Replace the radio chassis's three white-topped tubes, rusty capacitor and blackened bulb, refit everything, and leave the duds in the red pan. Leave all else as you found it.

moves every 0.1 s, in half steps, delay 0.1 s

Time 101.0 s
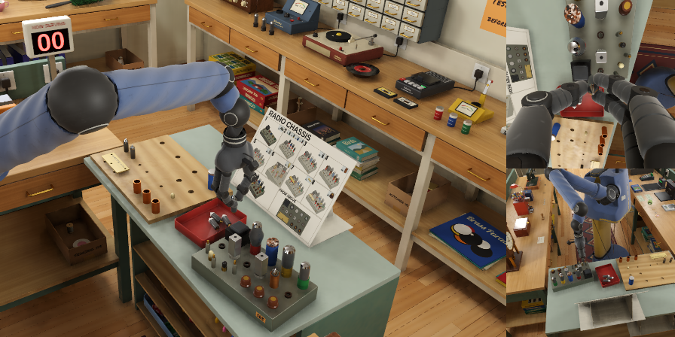C532 R505727564505600505422507438005t500485676i515513678m485513678e433617474

R544578439
R535584454
R524580469
R513566481
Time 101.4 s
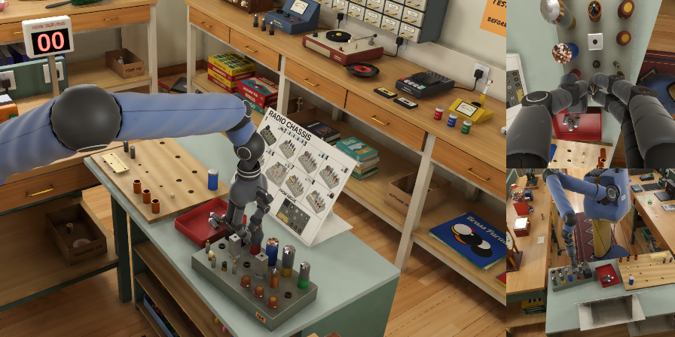C532 R514744552505600505421507438005t500485676i515513678m485513678e437624471

R505544490
R500522496
hold
hold
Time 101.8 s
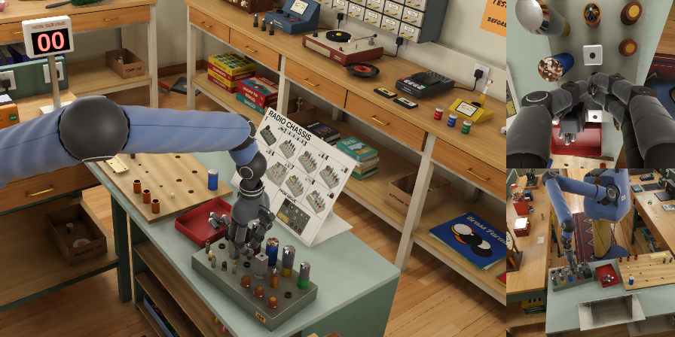C532 R515751551505600505422507438005t500485676i515513678m485513678e438627471

hold
hold
R502506496498496504500
R502508498497494510500
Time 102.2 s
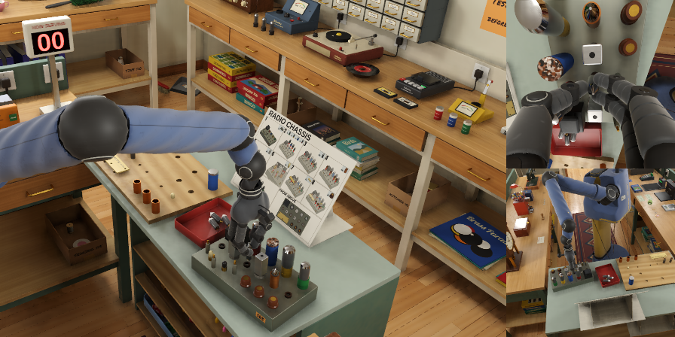C532 R515751550504600504422506437005t500485676i515513678m485513678e438626472

R502516500497494510500
R500522498498494508500
R500520496
R502514496500498502500e513510511
